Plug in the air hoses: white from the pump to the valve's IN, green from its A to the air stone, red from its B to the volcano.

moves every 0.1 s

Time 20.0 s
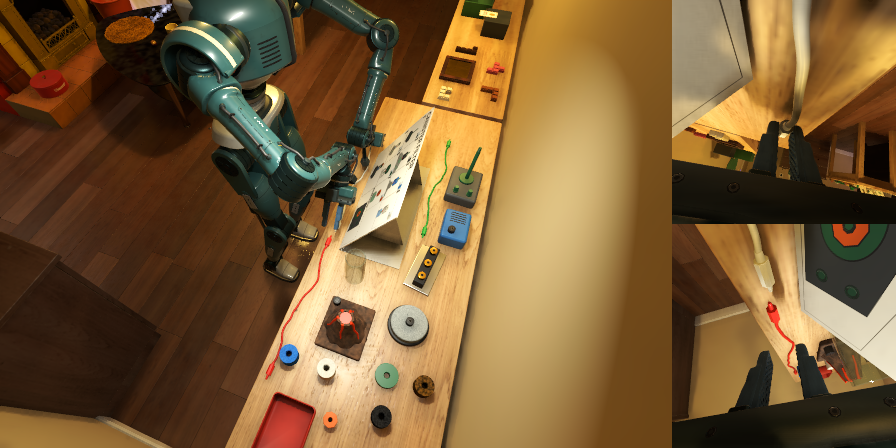C558 R490733392482575436593492464027e474648372 L532746501536567565409510540013e532656515

R504507507 L498490499493500502500
R504507507 L498491499492499503500
R504507507 L498491498492499504500
R504507507 L498492498491499504500
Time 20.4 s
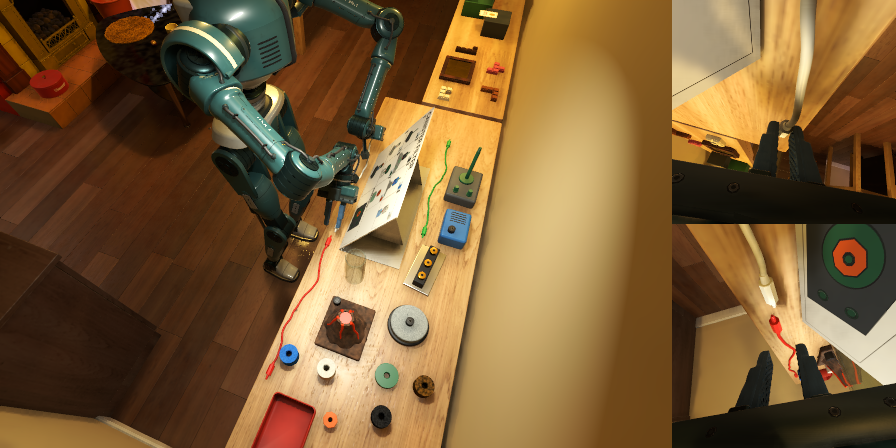C558 R491736395482575436593492464027e475651376 L531742500533574559408510538013e535651521

R504507507 L499492499491499503500
R504506507 L499493499491499503500
R504506507 L499494499492499503500
R504507507 L498495499492499504500
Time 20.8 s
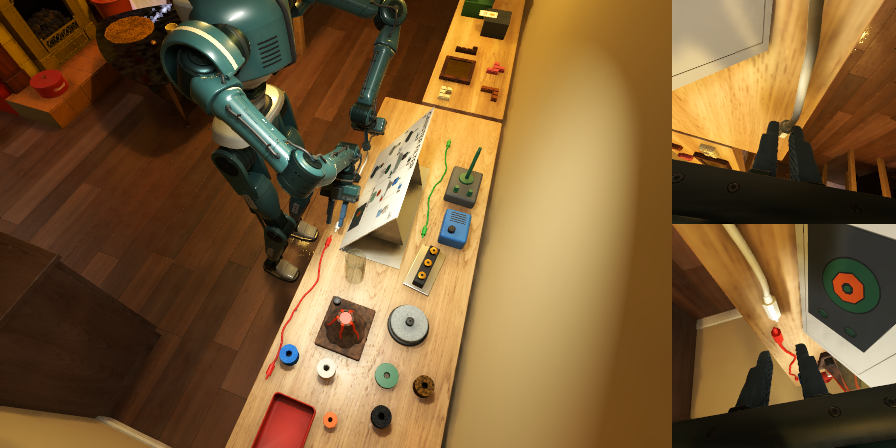C558 R493739398482575436593492464027e477653379 L531739499528583548407511535013e537647528

R504507508e505503508 L498496499491499504500
R504507507 L499496499491499503500
R503506507 L499497499491499503500
R502506506 L499498498492500503500e501492514
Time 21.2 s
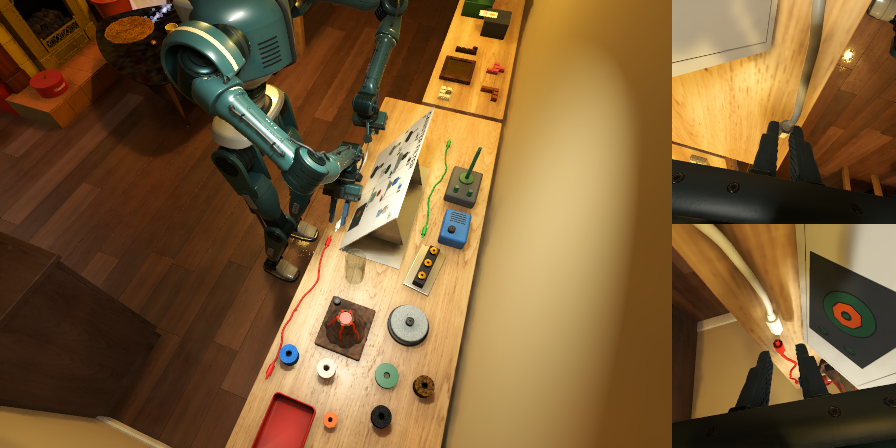C558 R495742401482575436593492464027e479655382 L530737499523590537406510533013e538644536

R503505506501500499500 L499499498493500502500
R503504504 L500500499495500502500
L500500500
R501501501
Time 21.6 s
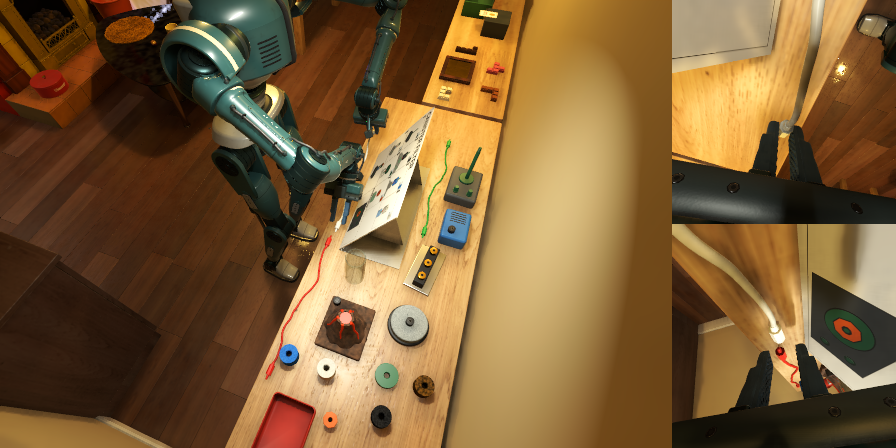C558 R496743403482575437593491464027e479656384 L530737498520593530406510532013e538642540

hold
hold
hold
R499501500
R499503500 L500500500499500500500
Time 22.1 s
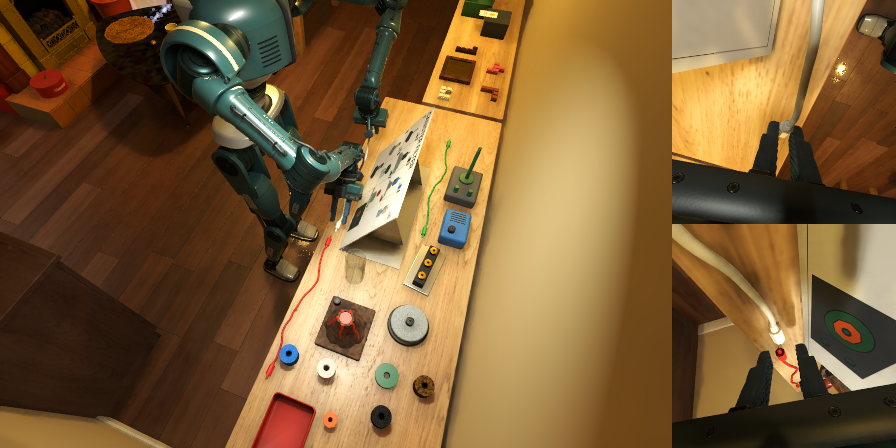C558 R496744403482575437593491464027e479656384 L530737498520593530406510532013e538642540

R499507500
R500510501
R500511501499500501500
R500510500
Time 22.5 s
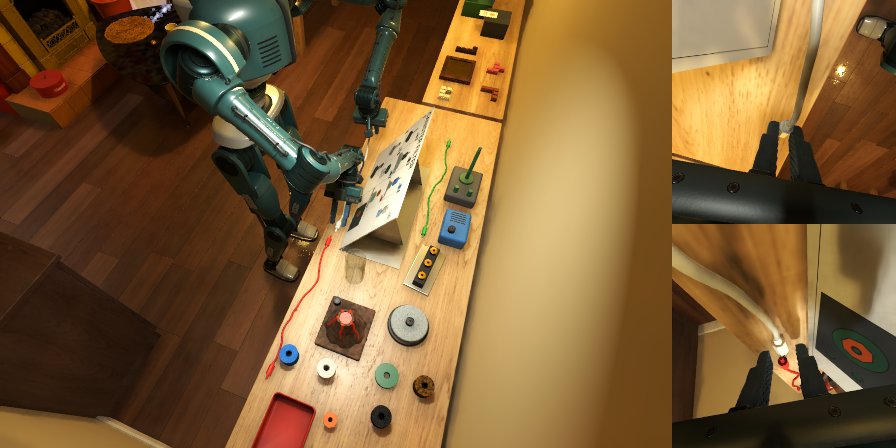C558 R496748403482575436593492464027e479659386 L530737498520593530406510532013e538642540

R499507500
R499505500
hold
hold
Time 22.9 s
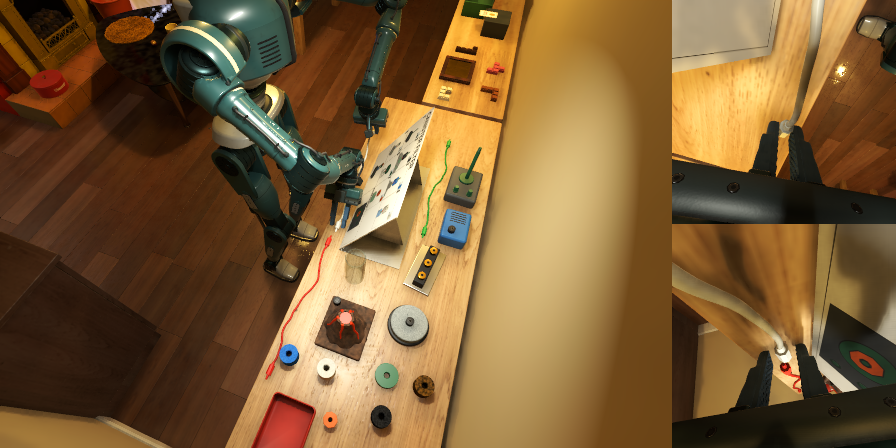C558 R495749403482575436593492464027e479660387 L530737498520593530406510532013e538642540

hold
R500500500500500500489
hold
hold
hold
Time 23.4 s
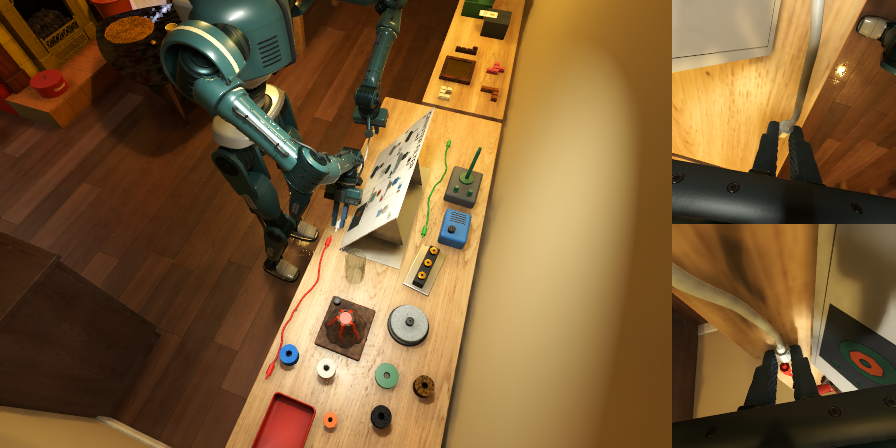C558 R495749403482575436593492464016e479660387 L530737498520593530406510532013e538642540

R500500500500500500484
hold
hold
hold
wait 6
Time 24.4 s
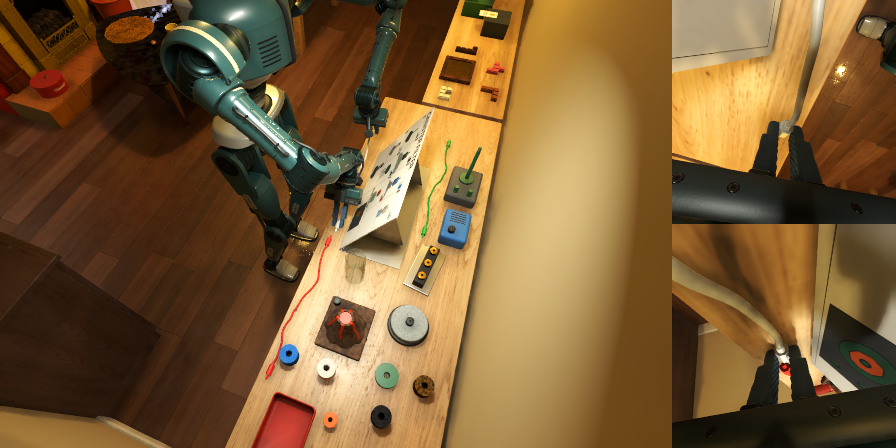C558 R495749403482575436593492464013e479660387 L530737498520593530406510532013e538642540

R500498500501500500500 L499499499
R500497501502500500500 L499497498499500501500
R499495501504500499500 L499493497498501503500
R498492501506500499500 L498489496497503504500
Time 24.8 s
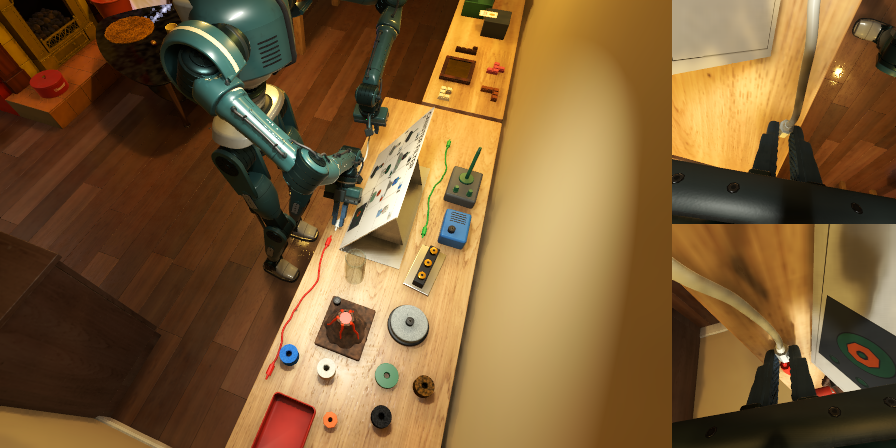C558 R495748404482577439593492464013e479659385 L529735497518594528406508533013e538641541

R498488501508499499500 L497486493496504505500
R498485501510499499500 L497483491495504506500
R498482500513500499500 L496479489494505508500
R497479500514500499500 L496477487493505509500
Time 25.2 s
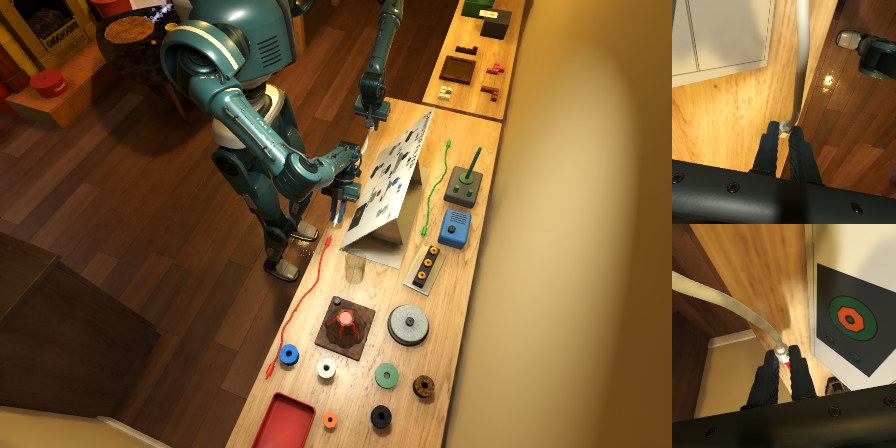C558 R494741404484586452593497463013e475653376 L528727493510598519408502539013e539637545

R498477500515500498500e483477472 L496475485491504507500
R499475500515499497500 L497474484491502505500
R500473498515499496500 L498474483490500504500
R500473496514500496500 L499474482490500504500
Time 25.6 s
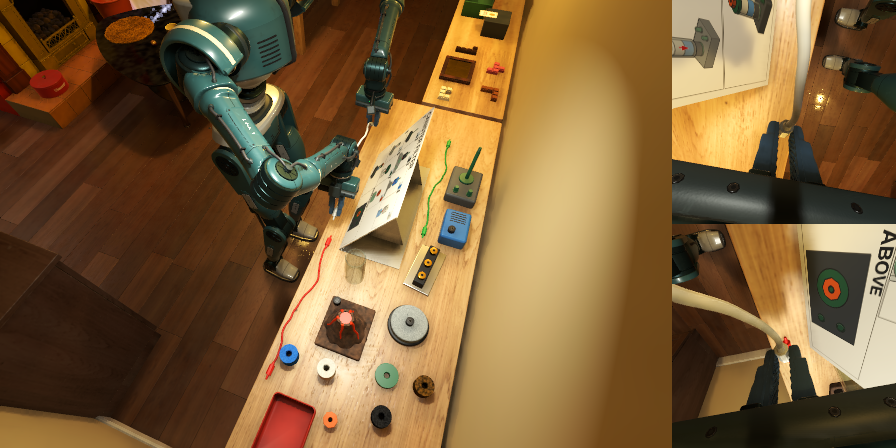C558 R494730404490595472593500464013e466643364 L526717486503600506409501541013e539631550

R501472493514500495500 L499474481490500504500
R502471492514500495500 L499475481491500504500
R502471490514500495500 L500475481491500504500e500489504
R503470489514500495500 L500475480490500504500
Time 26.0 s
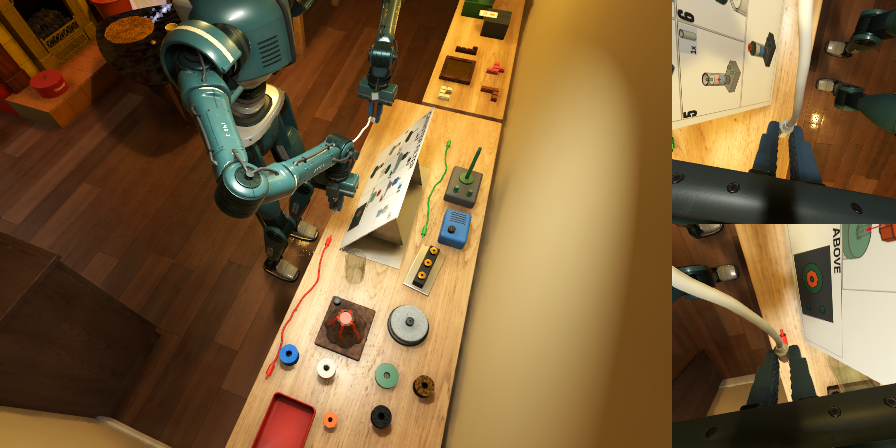C558 R495718401497600492593500464013e452635354 L526706478497600492409501541013e538627553

R503470488514500495500 L501475479490500503500
R504469488514500495500 L501475479490500503500
R504470488514500495500e466484491 L501476479491500504500
R504469488514500495500 L502476479491500504500
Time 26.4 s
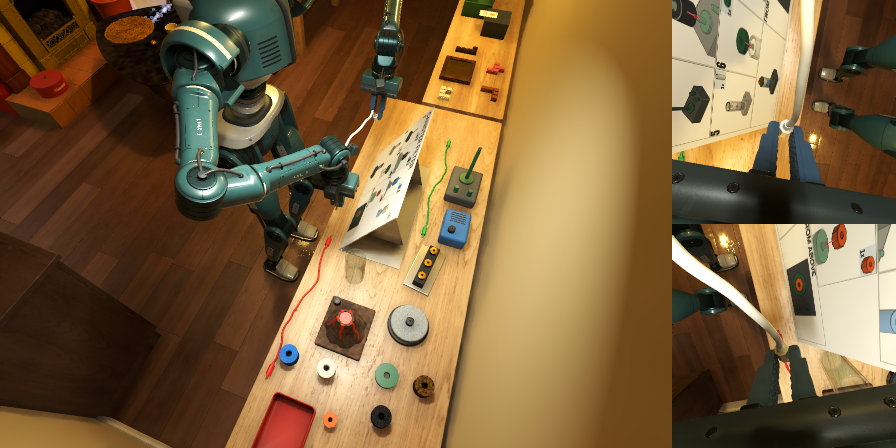C558 R496704396505599512593500464013e436629349 L526695469492597479409502541013e538625554

R504470488514500495500 L502476479491500504500
R504471488513500495500 L502476480491500503500
R505470488513501495500 L502476479491500503500
R506471488512502495500 L503476479491500503500
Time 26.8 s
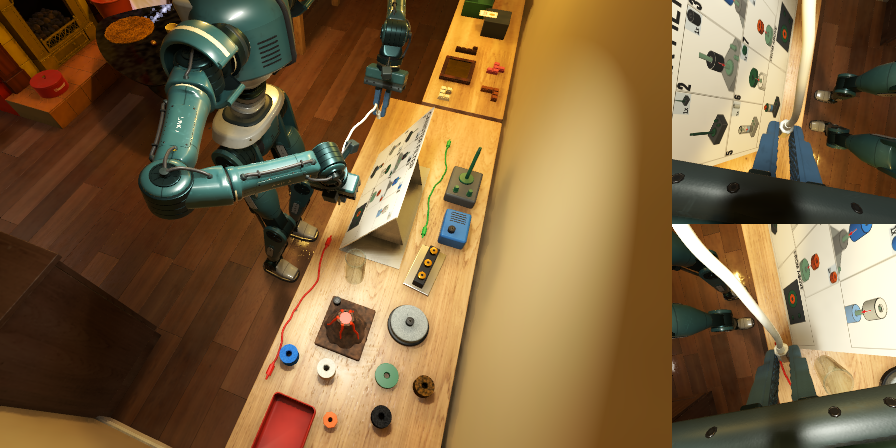C558 R498691391512594531593500463013e424625347 L527685460488593466409502541013e538623553

R508471487512502496500 L504477479491500503500
R509471487512502496500 L505477479491500503500
R509472488511502495500 L506477479492500503500
R509472488511502495500e494498500 L505476478492500504500e502496493
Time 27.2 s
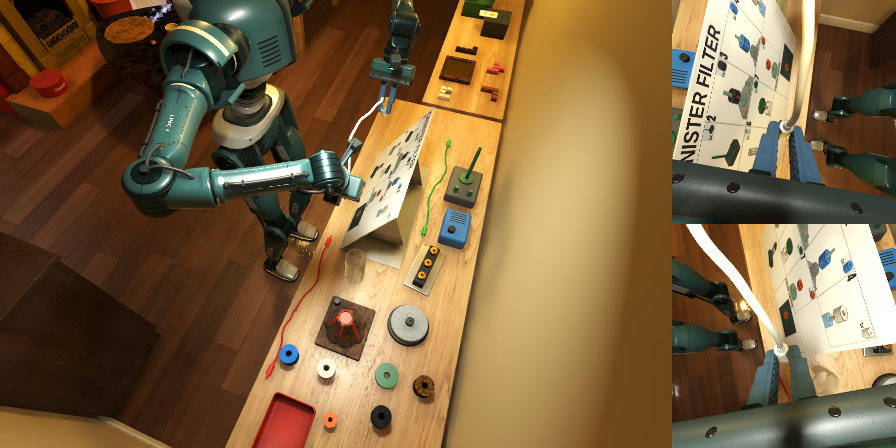C558 R502679386520587545592499461013e418624348 L529675451483588455409503540013e539623551

R511471487512502495500 L506476477491500503500
R512471486512502495500 L507478478491499503500
R512472486511502495500 L507479478492500503500
R512474487510502496500 L506480479492500503500
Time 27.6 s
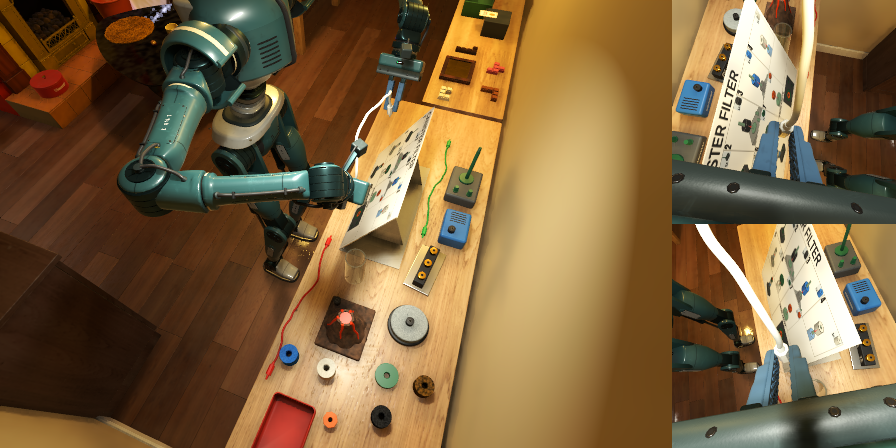C558 R507667380527576558591500458013e417623348 L532665441479581445408504540013e540622547

R511477488509501496500 L506482481493500503500
R509480490508501496500 L505485484494500502500
R507485492507501497500 L505488487495500501500
R506489494505501498500 L503490489496500501500
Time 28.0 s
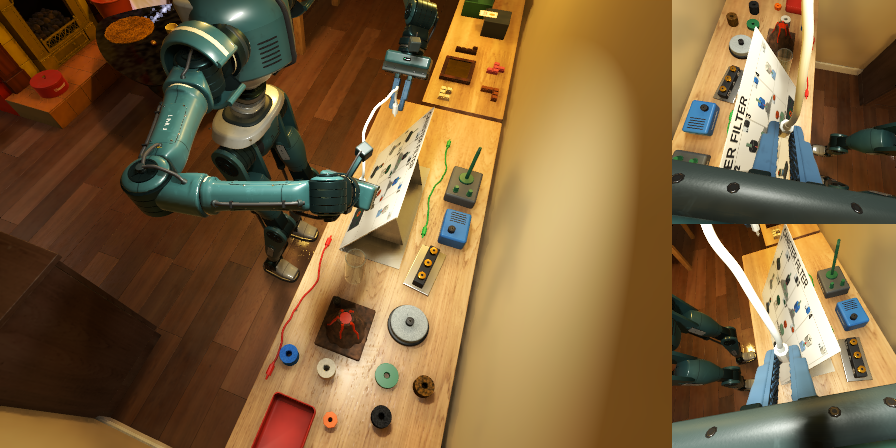C558 R511659377532568566590500457013e418623348 L533659435477576439408504539013e540623544

R504493496503501499500 L502494493
R503496497502500499500 L502497496499500501500
L501498498
R500499500
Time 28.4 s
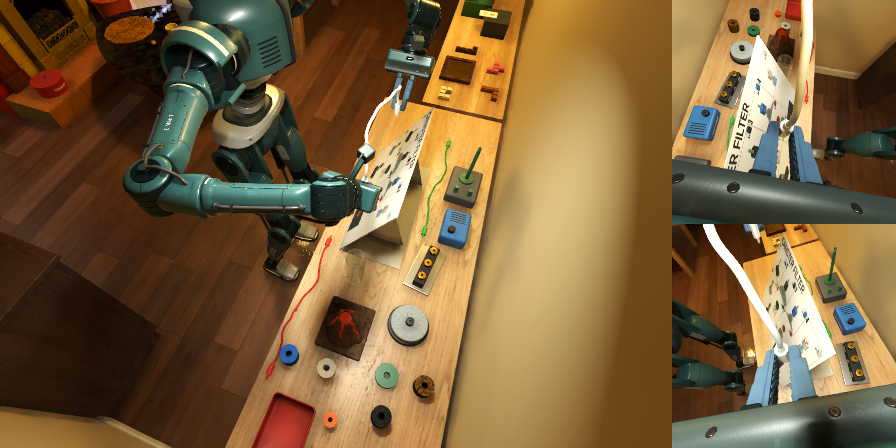C558 R512657375533566568590500457013e419623347 L534658433476575438408504540013e541623542

hold
hold
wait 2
B504500500
B515501500
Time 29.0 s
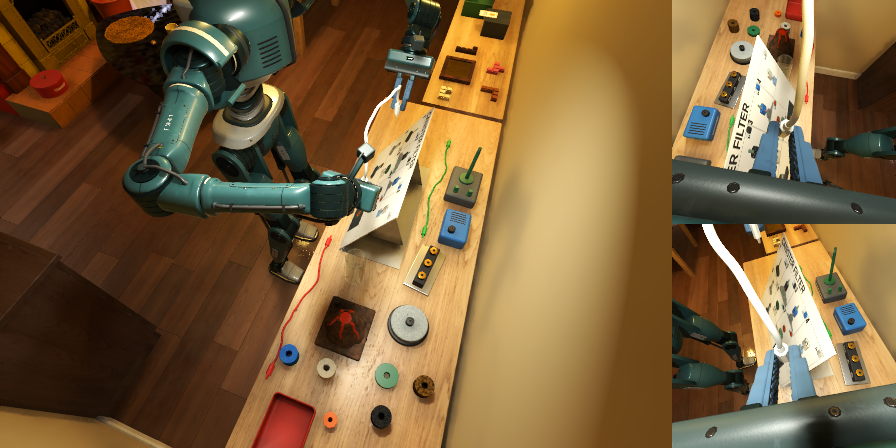C558 R512657375533566567590500456013e419623347 L534658433476575438408504540013e541623542

B527502500
B530502499
B521501499
hold
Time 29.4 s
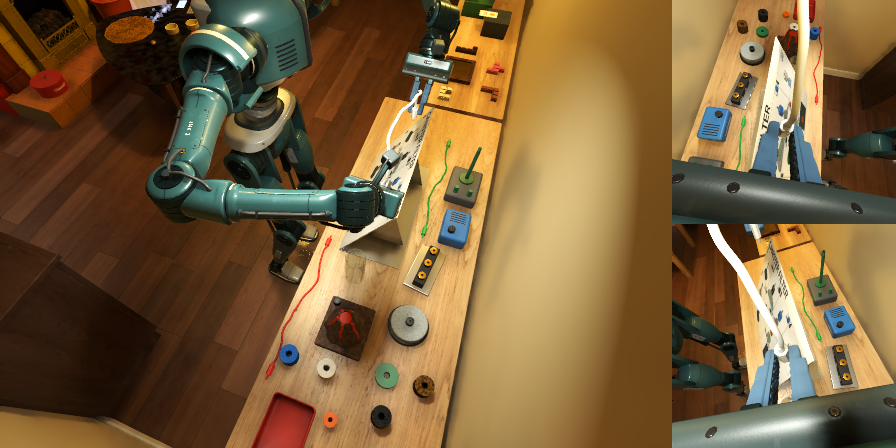C558 R522657372532566567590500456013e429623344 L545658430476575438408503540013e551623539

B501500500
B500500500
B502500500
B504500500
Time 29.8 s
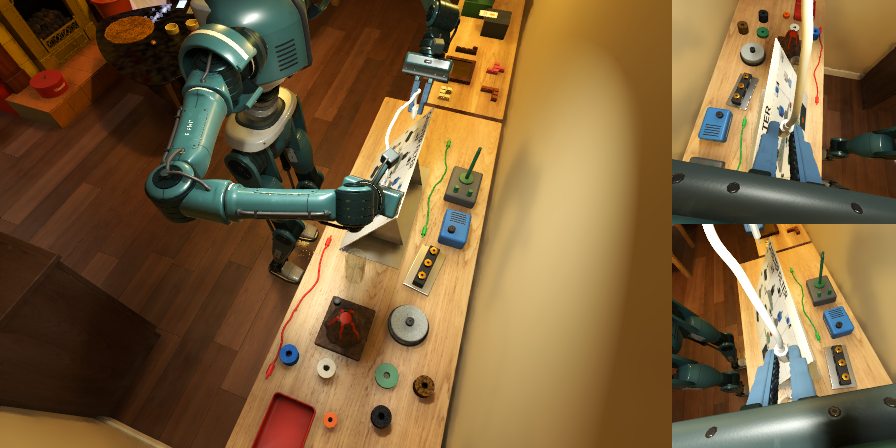C558 R522657372533566567590500456013e430623344 L545658429476575438408504540013e552623539

B505500500
R500500500 B506501500
B506501500
B507500500
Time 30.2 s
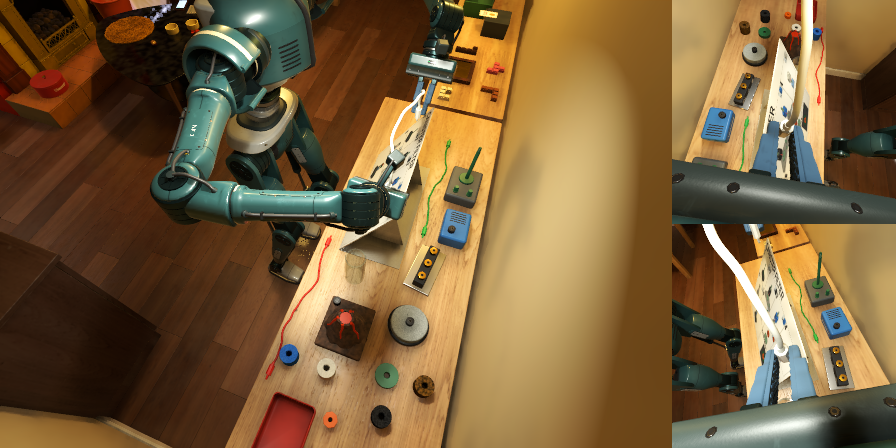C558 R525657371533566567590500456013e432623343 L547658429476575438408504540013e554623538

B508500500
B509500500
B509501500
B510501500
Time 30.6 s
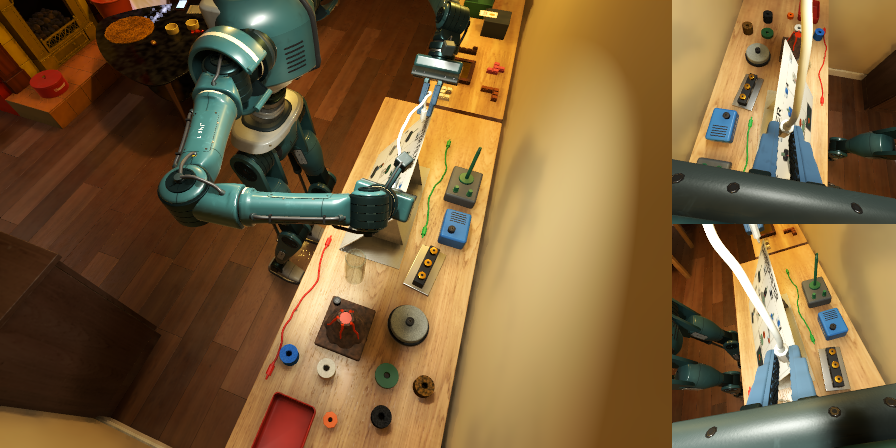C558 R528657370533566567590500456013e435623342 L550658428476575438408504540013e557623537

B510501500
B510500500
B511500500
B511501500
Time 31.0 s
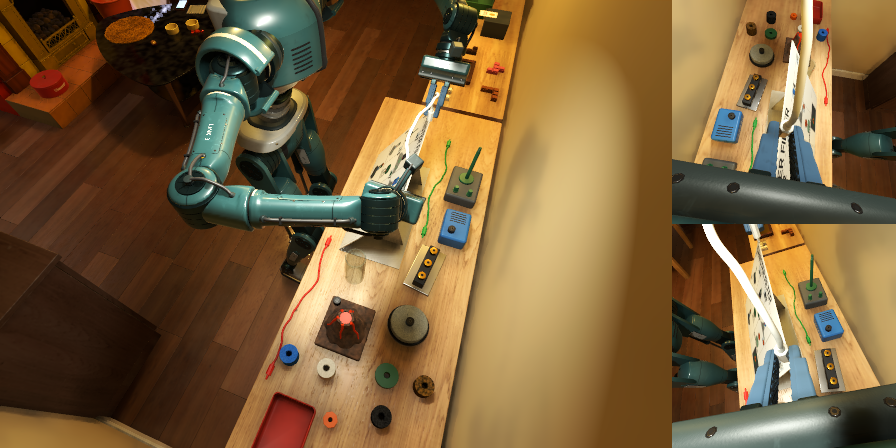C558 R532657369533566567590500456013e440623341 L554658426476575438408504540013e561623535

B511501500
B511501500
B511500500
B511500500
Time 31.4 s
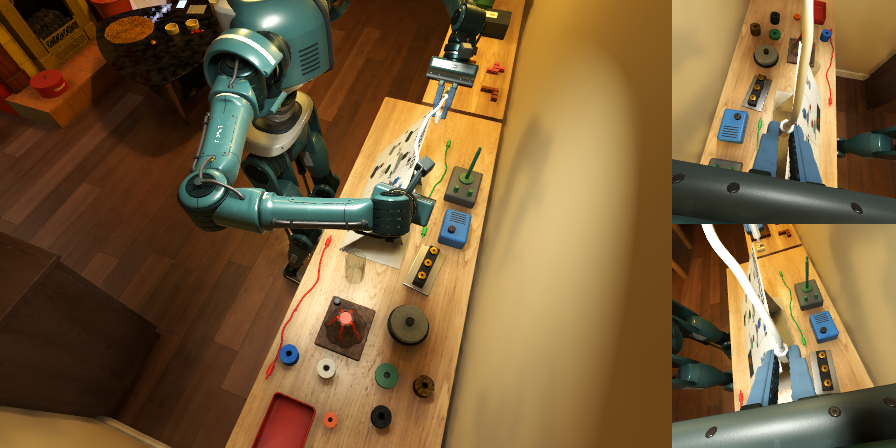C558 R536657368533566567590500456013e444623339 L558658425476575438408504540013e566623534

B511501500
B511501499
B510501499
B509500500
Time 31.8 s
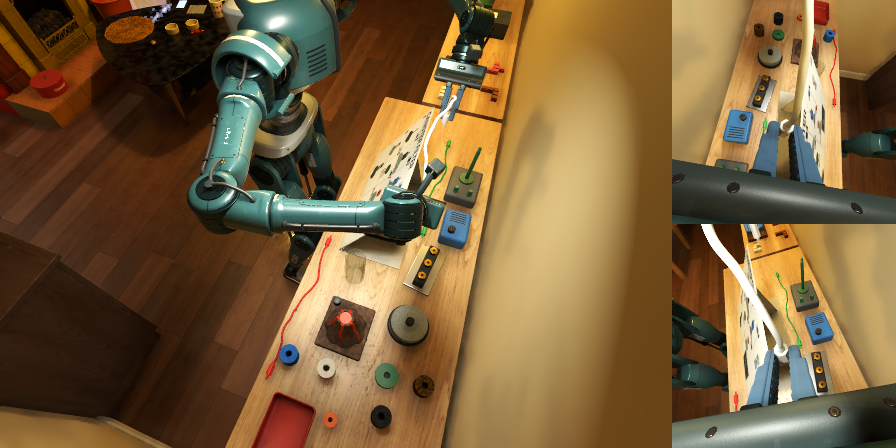C558 R541657366533566567590500456013e448623338 L563658423476575438408504540013e570623532

B509500500
B509500500
B508501500
B507501500
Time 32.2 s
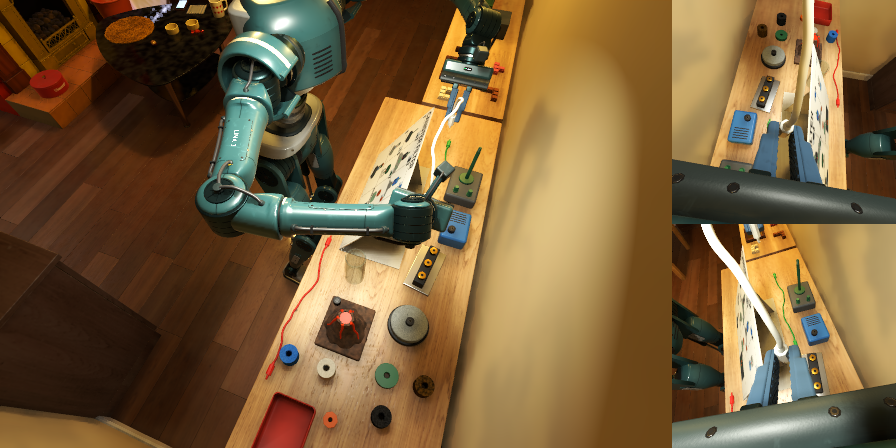C558 R544657365533566567590500456013e452623337 L566658422476575438408504540013e574623531

B506501500
B505500500
B504500500
B504500500
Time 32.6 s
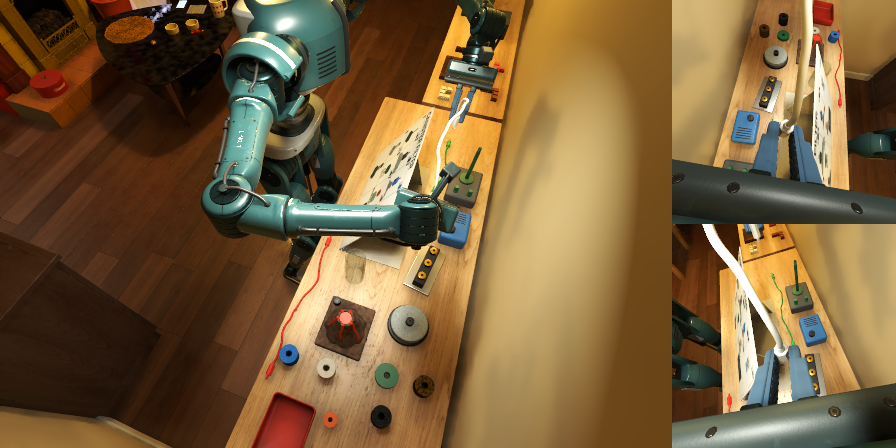C558 R546657364533566567590500456013e454623336 L569658421476575438408504540013e576623531

hold
B502500500
hold
hold
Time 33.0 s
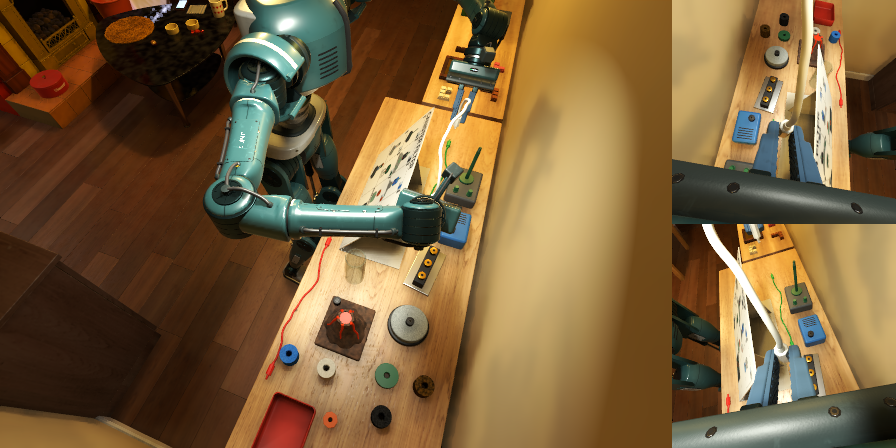C558 R547657364533566567590500456013e455623336 L570658421476575438408504540013e577623530

hold
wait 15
R501500500500500501500 L501500499500500501500
R503501499501501502500 L503500497501499502500
R506501498501501504500 L506501495502498504500
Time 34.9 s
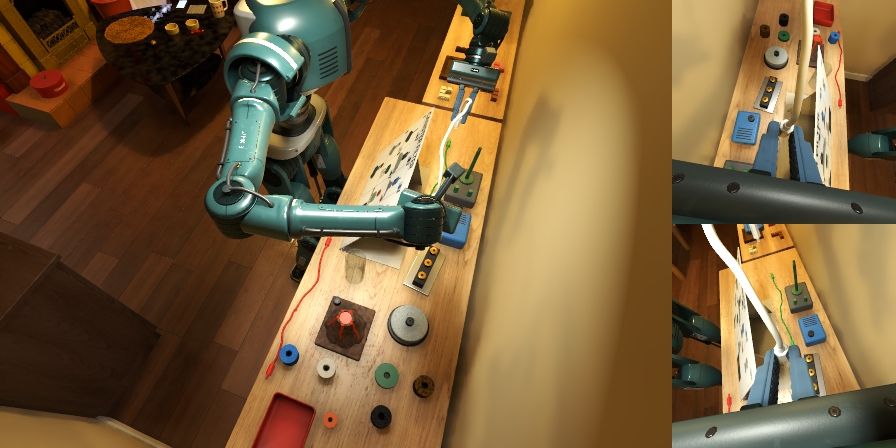C558 R548657364532566567590501456013e455623336 L570658421475575438408502539013e577623529

R508503497502501506500 L509503492502497505500
R511504498503502509500 L512505490503497507500
R512506498503503510500 L513507488504496509500
R512507499503503511500 L512507487504496510500
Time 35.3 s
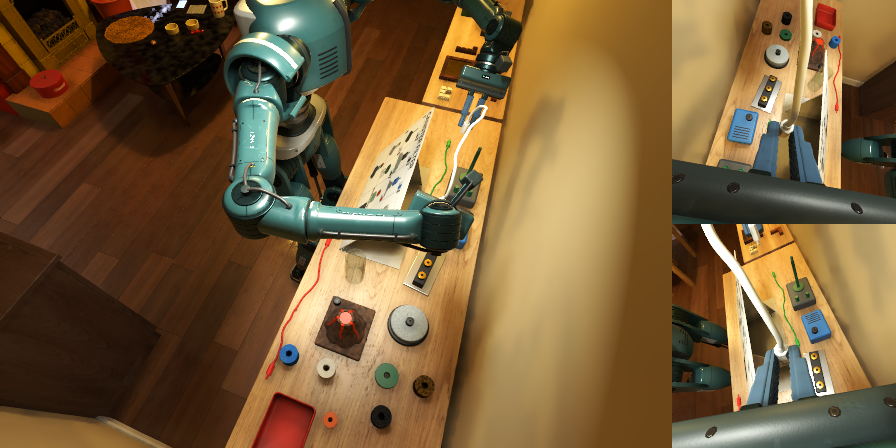C558 R552659363526567569588513454013e463624336 L575660417470575440407491535013e577625523

R511509500503503511500 L511508486504496509500
R511510501503503511500 L509509487504495509500
R510510502503503510500 L506510488504495509500
R508511503502503508500 L504511489502497506500
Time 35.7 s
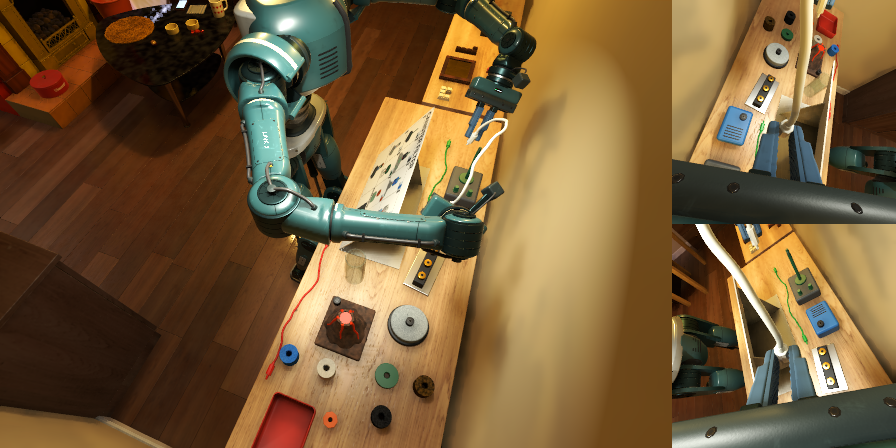C558 R556663363519567571582529451013e472625337 L578663411464574443407476528013e577628515

R507512503501502505500 L503512489501498502500
R507514504501502503500 L502514489
R507516505 L501516489500498500500
R508518507500501502500 L500518488e498505489
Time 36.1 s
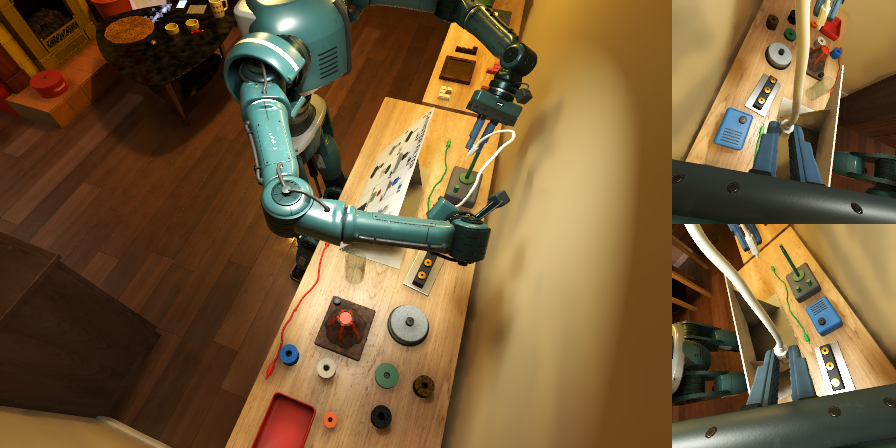C558 R559669364517567572579534449013e477627338 L579669406464573443407474526013e576631510

R508520508500501502500 L501519488501499500500
R508521508500502502500 L500519488501499500500
R507523508 L499522488
R506523509500502501500e507506502 L498522488500498500500
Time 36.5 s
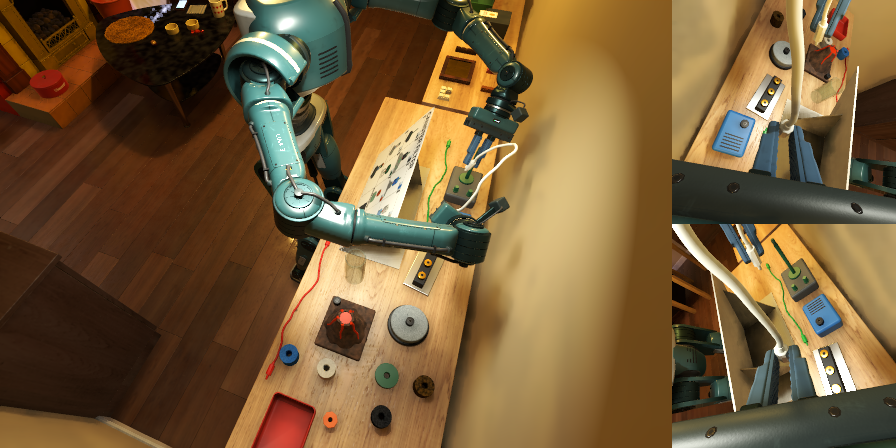C558 R562676367516568572577537448013e480630339 L579676402464574443407473524013e575634504

R505524511500502502500 L498522489
R505521510 L498519490
R504518508500501501500 L498516491500499500500
R503513505 L499512494
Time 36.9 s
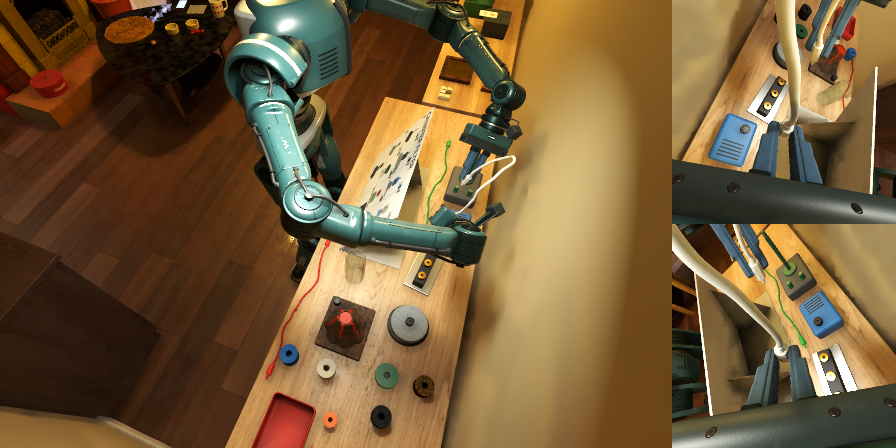C558 R565687372516568572575538446013e483633341 L578686397465574442406473522013e573639500

R501508503 L499507497
R501503502 L499503499
R500501501
hold
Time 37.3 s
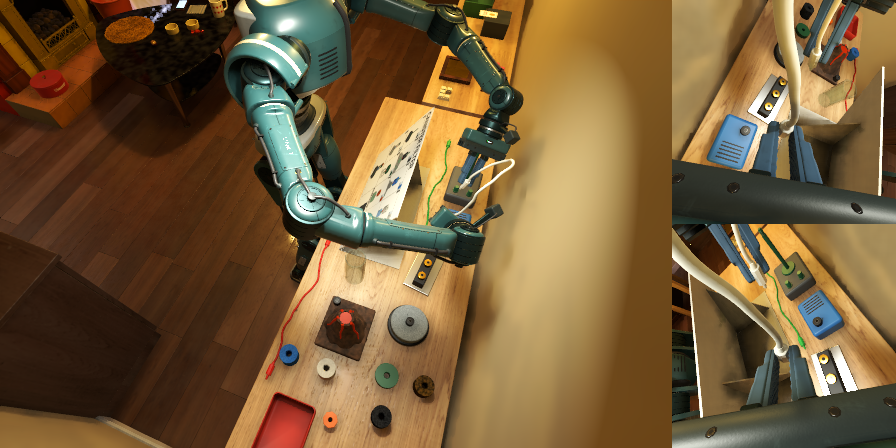C558 R565689373517568572575539446013e484634341 L578688396465574442406473522013e572640499

hold
Le501495498
Le502487498
Le503480497
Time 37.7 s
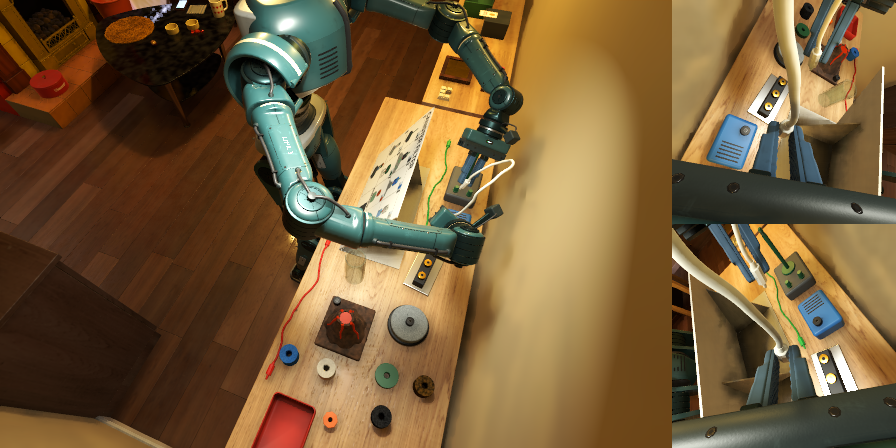C558 R565689373517568572575539446013e483634341 L578688396465574442406473522013e573638499

L500500500e503478496
Le502479494
Le502479494
L499500500500500501500e500475493
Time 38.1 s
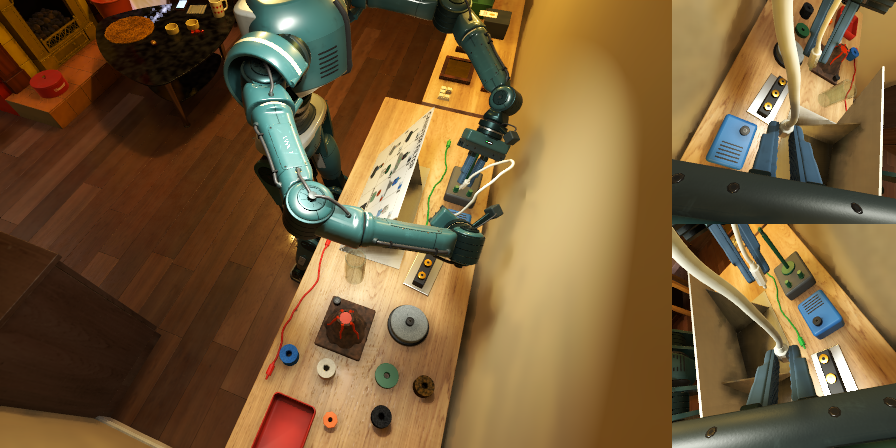C558 R565689373516568572575539446013e484633341 L577688396465574442406473522013e573630497

Le499476493
L500500500
Le500493497
hold
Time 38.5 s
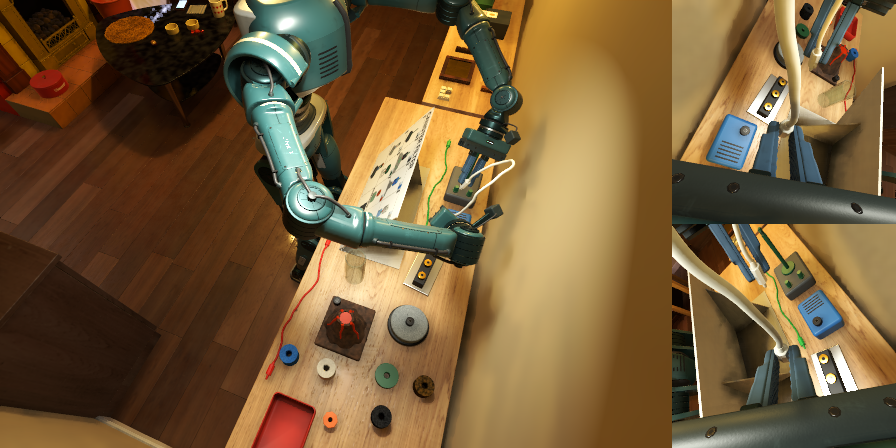C558 R565689373517568572575539446013e484633341 L578688396465574442406472522013e573623495

hold
hold
R500502500 L500502500
R500504500 L501504500500501499500
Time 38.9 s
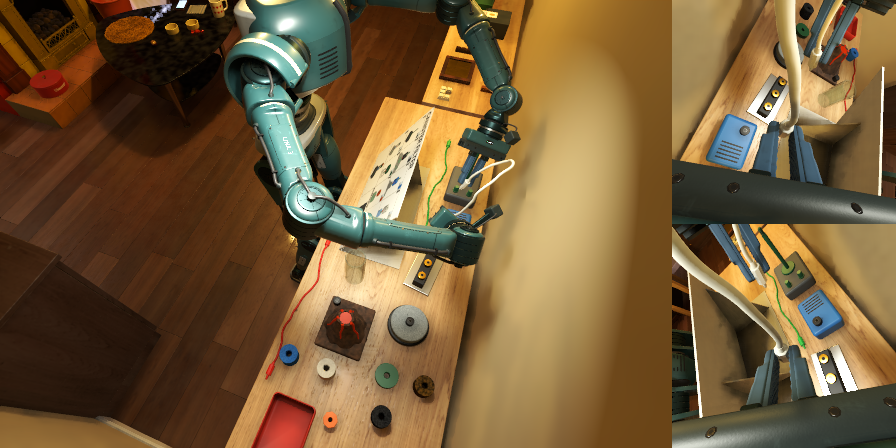C558 R565689373516568572575539446013e483634341 L578688396465574442406472522013e573623495

R501508500499500498500 L501507499500501498500e499509501
R501511500498499496500 L501510498499501497500
R500515500498499495500 L502515497498500496500e500516501
R500518500498500495500 L503517497498501495500
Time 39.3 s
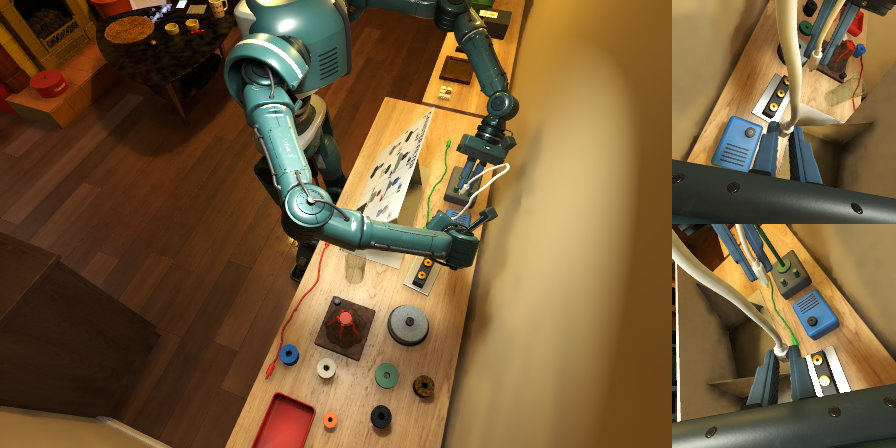C558 R566694373520568570577533446013e483636341 L578693395467574441406477524013e573627495

R500521501498500495500 L502519497498501496500
R501520501498500494500 L502519497498501496500
R501520501498499494500e498506501 L502519497498501495500
R500520501498499494500 L502519497498501495500
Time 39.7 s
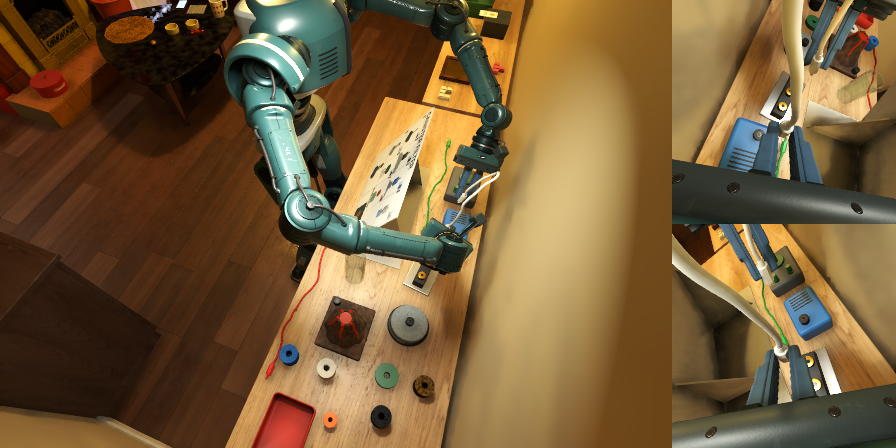C558 R566703373525569568580525446013e481639341 L579701394471574440405484526013e572633494

R501520501498500495500 L502518497498501495500
R501520501498500495500 L501519498498501495500
R501520501497500494500 L502518497498501495500
R500521502498500495500 L502519498498501496500
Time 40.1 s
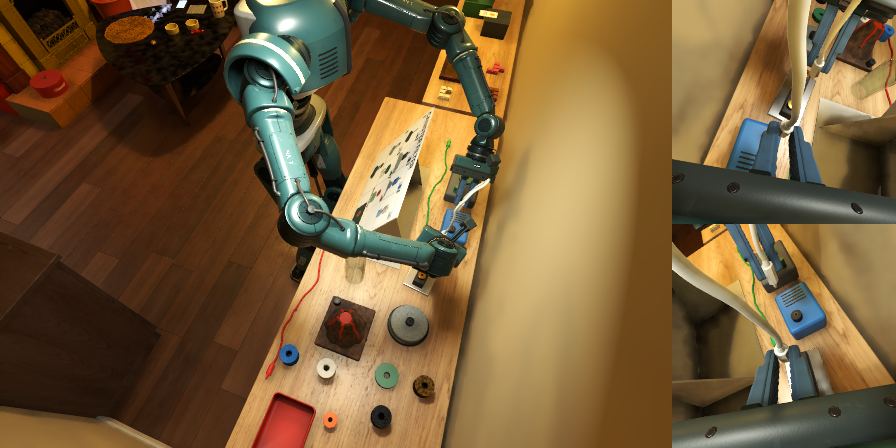C558 R566712374530569566582517445013e481643342 L580709393475575438404492528013e571638493

R500520502498499495500 L501519498498501496500
R501520502498499495500 L501519498499501497500
R501520503498500496500 L501519498499500498500
R501520503499500496500e502508504 L501519498499500498500
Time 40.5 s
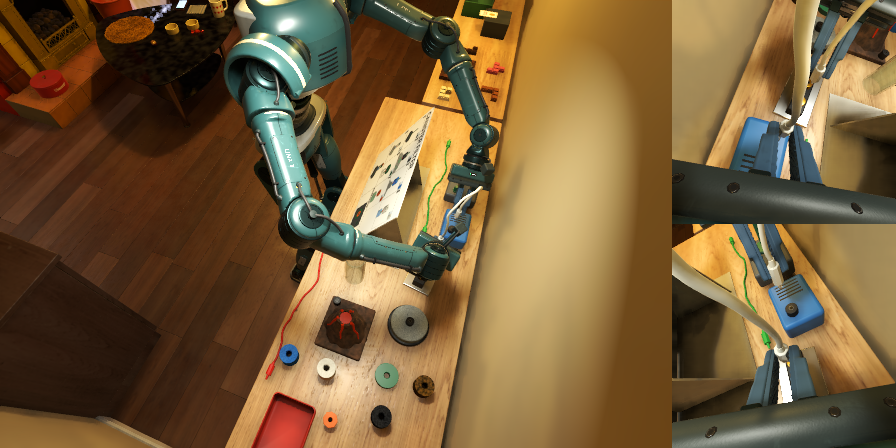C558 R566720375534568565583510446013e480648343 L580717392478574437404496529013e568644491

R501519502498500496500 L501519498499501497500
R500518502498499496500 L501518498
R500516503499499497500 L500516499500500498500
R500513502499500497500 L500512500500500498500
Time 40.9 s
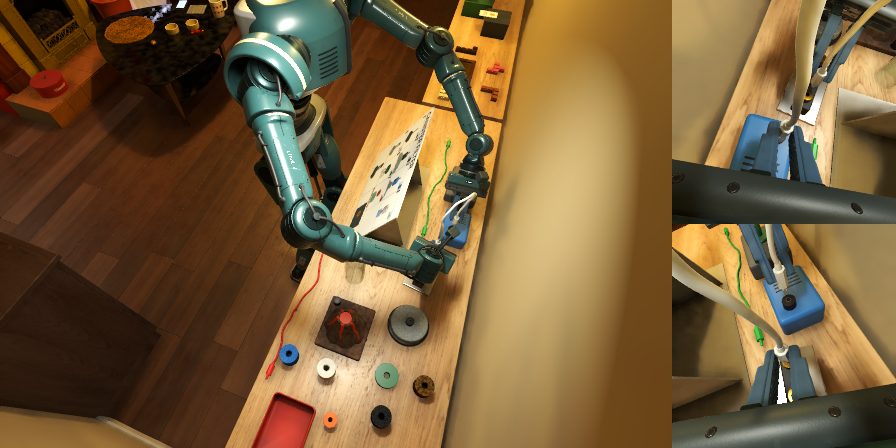C558 R567727376537568564584505447013e481651345 L581724391479574437405499530013e565650489

R501509501 L501509500
R501506501499500499500 L500505500
hold
L500501500
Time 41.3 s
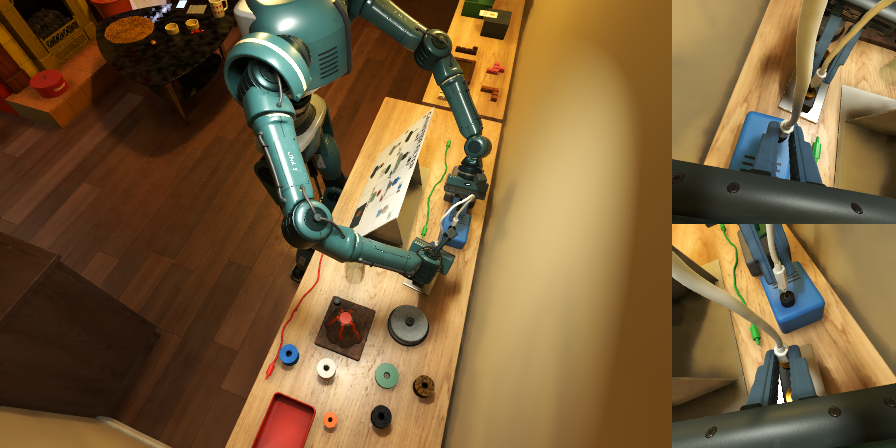C558 R567730376538568563584503446013e481653346 L581726391480575437405500530013e564651488

hold
hold
R500501501 L500501499
R500502501 L500502498
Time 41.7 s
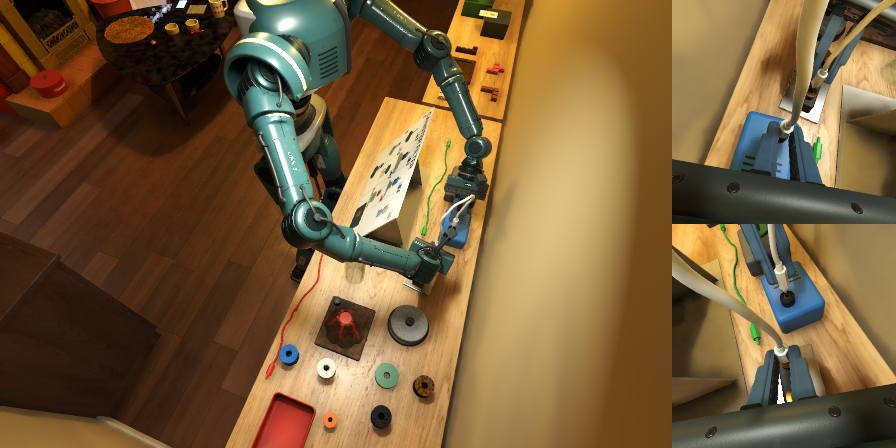C558 R567730376538568563584503446013e481653346 L581727391480575437405500530013e564652488

R500504502 L499503498
R500504501 L500504499
R500503501
hold
